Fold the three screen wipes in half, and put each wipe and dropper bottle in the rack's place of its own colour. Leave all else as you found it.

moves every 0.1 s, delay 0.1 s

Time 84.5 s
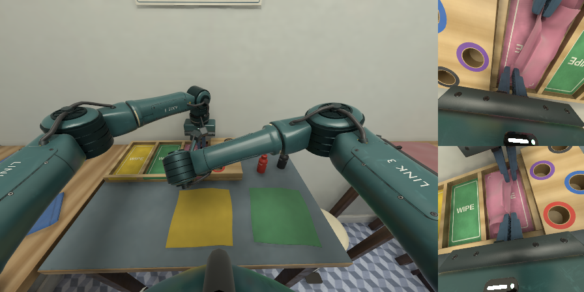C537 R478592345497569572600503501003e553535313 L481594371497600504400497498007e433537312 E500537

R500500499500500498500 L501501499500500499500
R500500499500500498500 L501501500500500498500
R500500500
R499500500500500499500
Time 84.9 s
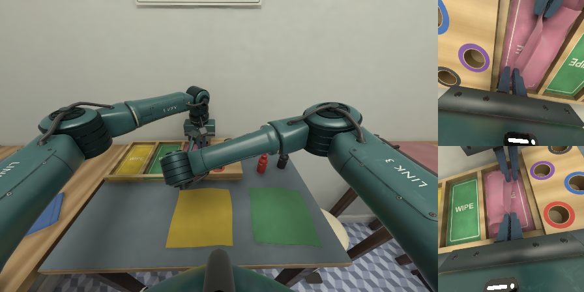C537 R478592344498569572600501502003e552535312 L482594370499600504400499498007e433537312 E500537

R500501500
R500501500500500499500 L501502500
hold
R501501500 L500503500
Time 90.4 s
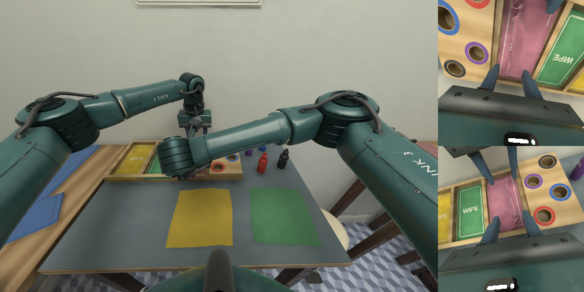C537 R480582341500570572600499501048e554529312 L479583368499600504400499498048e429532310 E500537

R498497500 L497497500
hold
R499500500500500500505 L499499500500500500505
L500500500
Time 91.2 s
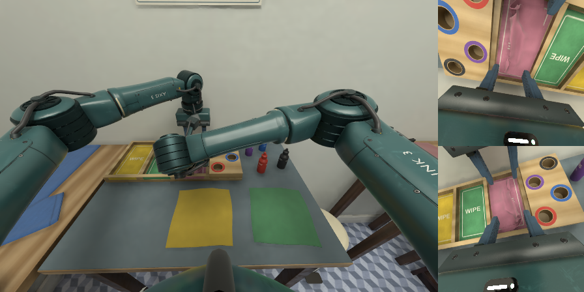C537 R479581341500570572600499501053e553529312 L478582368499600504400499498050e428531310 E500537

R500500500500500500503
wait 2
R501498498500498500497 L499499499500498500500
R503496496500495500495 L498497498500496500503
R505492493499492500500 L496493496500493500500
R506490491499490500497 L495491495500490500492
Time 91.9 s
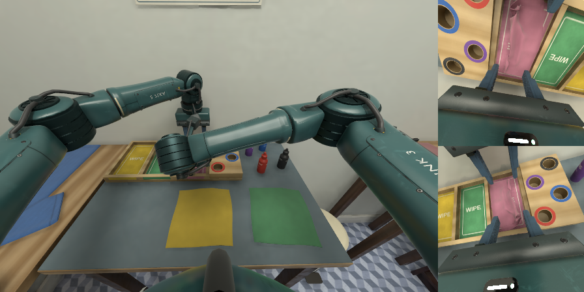C537 R480580340497570572600499504048e555528312 L477582368499600504400499495053e427531310 E500537

R507489489499488500500 L493490493500488500500
R508489488499487500500 L493490492500487500493
R508490487498486500500 L494490491500486500500
R508491488498486499496 L495491490500486500500
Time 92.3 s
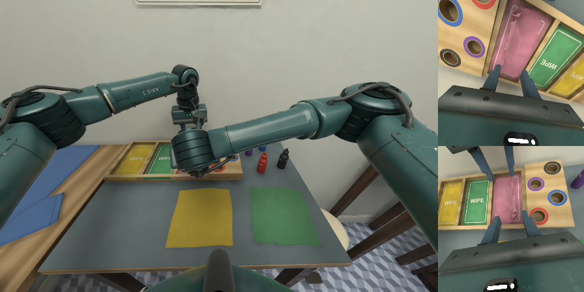C537 R483576336485571569598500521045e564526311 L474578365499600504402499478043e423529309 E500537

R509493489499486499500e526493494 L496494489500486500500
R510495489499486500500 L497496488500486499496
R511498490499486500500 L498498488500486500500
R511499492499486499495 L499499488500486500497
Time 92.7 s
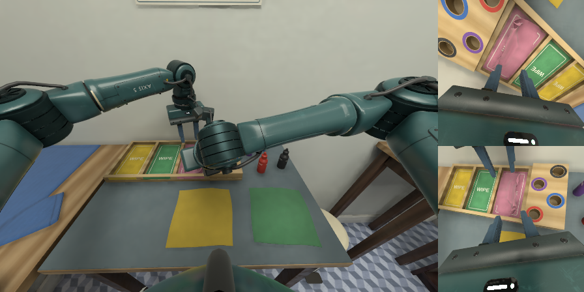C537 R487573331472572563591499541041e576523309 L473575360498600504409500458039e419527307 E500537

R511500493498485499500 L500500486500485500500
R511501493498485499500 L501500485500485500500
R512501493499485499500 L502500484499485500500
R513500493499485499495 L501500482499485500495
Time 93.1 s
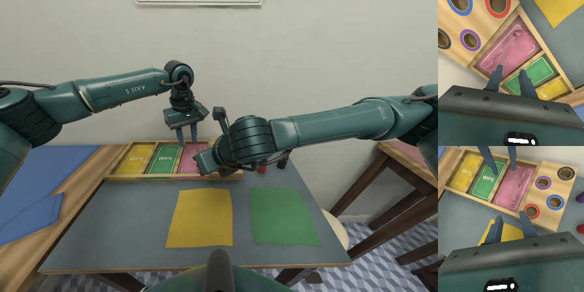C537 R491572328460574554580499560036e588525305 L472575354497600504420500440036e416527306 E500537

R513500494499485499500 L502500481500485500500
R513500494499485499500 L503500481500486500500
R515500494499486499500e525500484 L503500481500486500500
R516500493499486499500 L503500481499486500500
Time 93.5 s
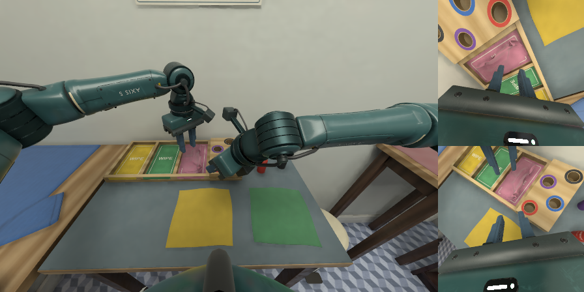C537 R497573325450575543565499576031e599527299 L473575346497600503435500424031e413526305 E500537

R517501493499486499500 L504500481499486500500
R517502494499487499503 L505501481500487500503
R519500494500488500500 L506500481500488500500
R521500493500488500495 L508500482500489500495
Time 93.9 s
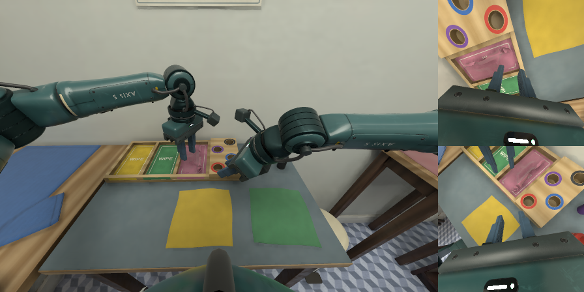C537 R504573322444576532548499588034e609529292 L475575338496600502452500412033e411525304 E500537

R524501493500488500500 L513501482500489500500
R527502493500489500500 L520503481500489500500e511495503
R531504493500489500500 L526503480500489500500
R533505492500489501500 L530503480499489500500
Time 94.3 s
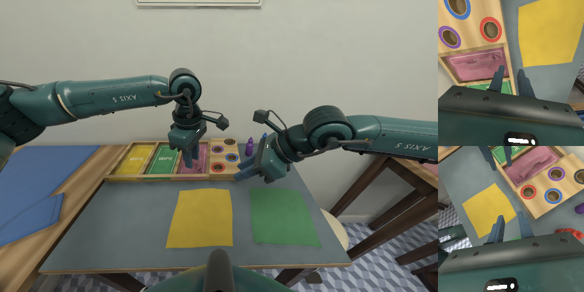C537 R514573319439576522533499594029e619532282 L481575330496600502467500405028e413524304 E500537

R533506492500490501500e520508468 L532504481499490499500
R533507492500490500500 L534507481500491499500
R532507492500492500500 L534508481500492500500
R531507492500493500500 L533508483500493500500
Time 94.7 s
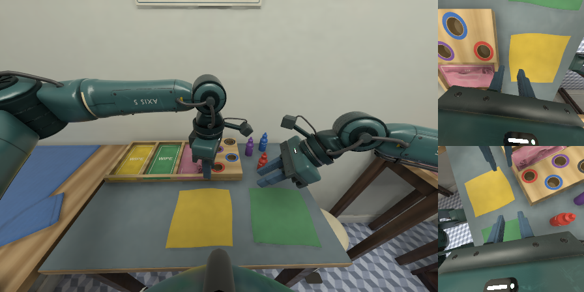C537 R528576315435575512518500598029e628537269 L494577321497600501482500402028e423522308 E500537

R530507492500495500500 L532507484500495500500
R528508491500496500500 L530508484500497500500
R526511490500497500500 L528510485500497500500
R525513489500497500500 L527511486500497499500
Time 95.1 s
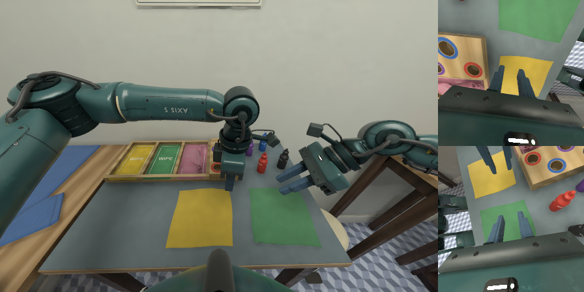C537 R541579312434575507511500599029e632539257 L508581314496600500490500401028e436523310 E500537

R524514489 L528513486500498499500
R523514489500498499500 L527515486
R521513489 L524514487500499500500
R518512490500499500500 L521512489
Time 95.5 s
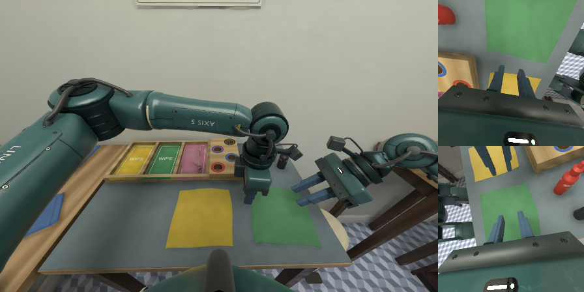C537 R551585307434575505507499600029e635541246 L520586308496600500493500400028e448525311 E500537

R513509492 L516509492
R509507495 L512506496
R504504497 L506503499
hold
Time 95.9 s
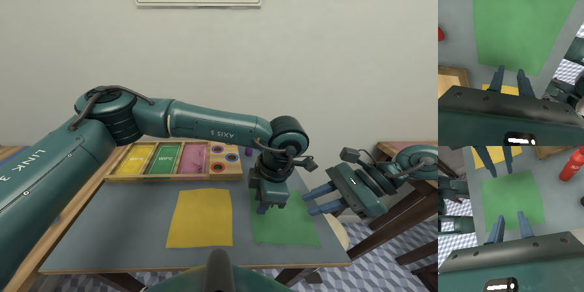C537 R557588304434575505506499600029e635541239 L527590305496600500494500400028e455527310 E500537

R500500500
hold
hold
R500501500
R500502500 L499502500
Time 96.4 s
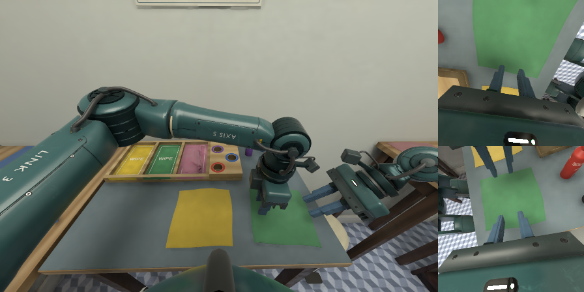C537 R558589304434575505506499600029e635541238 L527591305496600500494500400028e456528310 E500537

R500504500 L499503500
R500504501 L499504500500499500500
R501503501499500500500 L499503500
R501503500 L499503500
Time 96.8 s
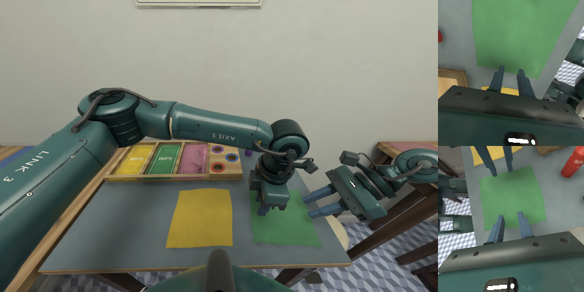C537 R558590304434575505506499600029e635541239 L527592305496600500495500400028e455528310 E500537

R500503500 L500504500
R500503500 L500504501
R500503500 L500504501
R500504500 L500504501
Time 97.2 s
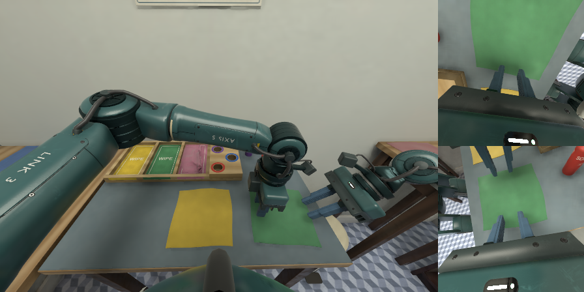C537 R558591304434575504506500600029e635541239 L527593305496600500495500400028e455529311 E500537

R500504500 L500504500
R501504500 L500503500
R501503499 L500503500
R500504500 L500504500
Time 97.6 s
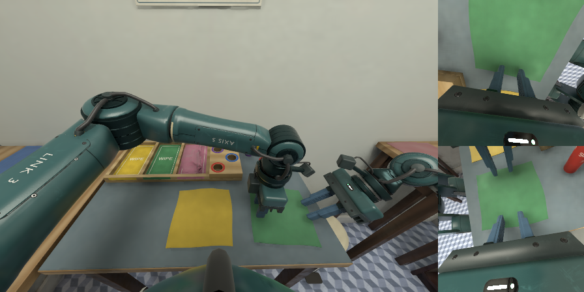C537 R558593304434575504506500600029e635541239 L527595305496600500495500400028e455530311 E500537

R500504500 L500504500
R500504500 L500504501
R500504500 L500503501
R500504500 L500503500
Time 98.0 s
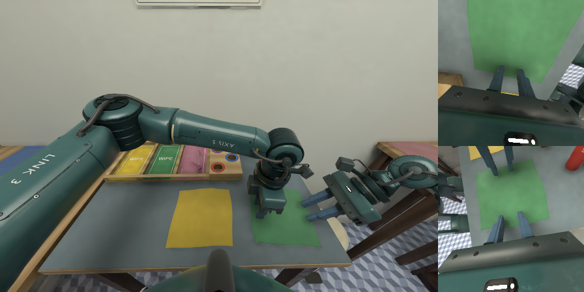C537 R558595304434575504506500600029e635541239 L527596305496600500495500400028e455531311 E500537

R500503500 L500503500
R500503500 L500504500
R500504500 L500504500
R500505500 L501504500
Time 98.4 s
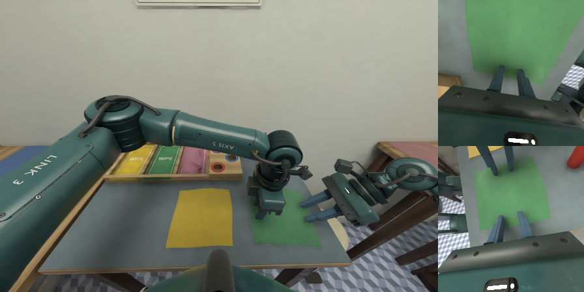C537 R558596304434575504506500600029e635541240 L527598305496600500495500400028e456531311 E500537

R500499500 L500500500
hold
hold
R500500500
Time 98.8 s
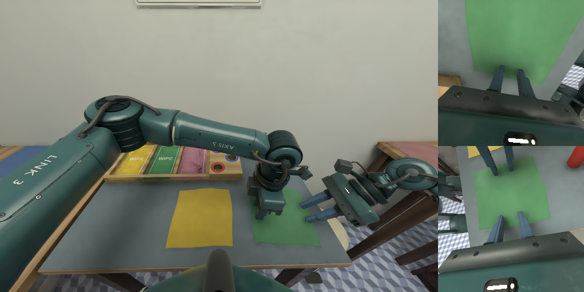C537 R558596304434575504506500600029e635541240 L527598305496600500495500400028e456531311 E500537

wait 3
R499501500 L500502500
R498502500
R498502500 L500503500
R498503500
hold
R499502500500500500493 L500503500500500500493
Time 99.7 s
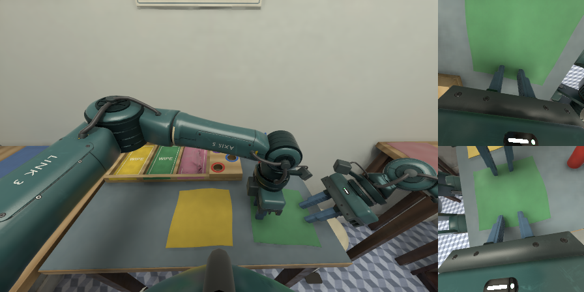C537 R558597304434575504506500600029e635541240 L527598305496600500495500400028e456531311 E500537

hold
hold
R499502500
R499503500500500500495 L500503501500500500495
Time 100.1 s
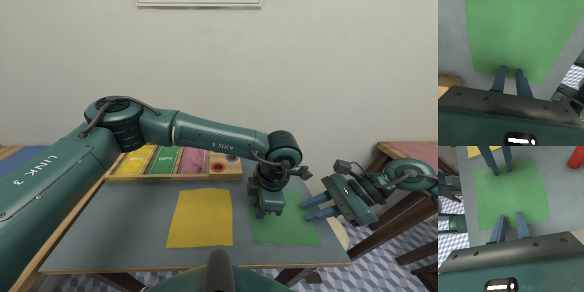C537 R558597304434575504506500600022e635541240 L527598305497600500495500400022e455531311 E500537

hold
hold
hold
R499503500499499500494 L500503501500500501494
